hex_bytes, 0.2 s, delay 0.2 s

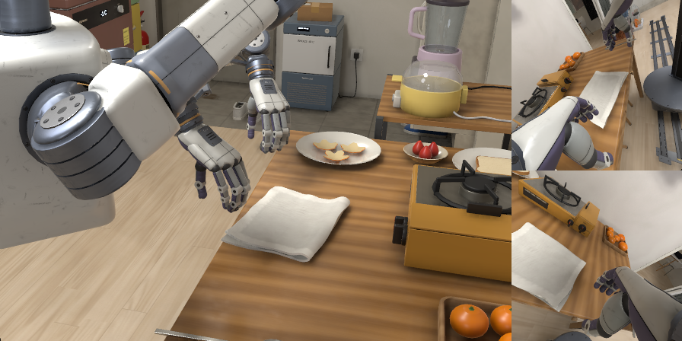R -56 524 1012, 0 100 -1, 88 0 -47, 60, tips 15 9 125, 21 83 126, 4 84 126, -13 84 121, -27 83 110. L 17 532 1307, -10 99 -4, -42 0 91, 73, tips 15 -3 125, 21 -91 125, 4 -90 125, -13 -91 122, -27 -91 108. Base. Camera 643, 1 42 91, 100 -2 0

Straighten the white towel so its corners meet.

90C7FE8BF7D381575CA5280184A8008007EF8008007F38008007F38007FE7E58028008008008008008003D9800800800800800800800800800800800800800800800800800800
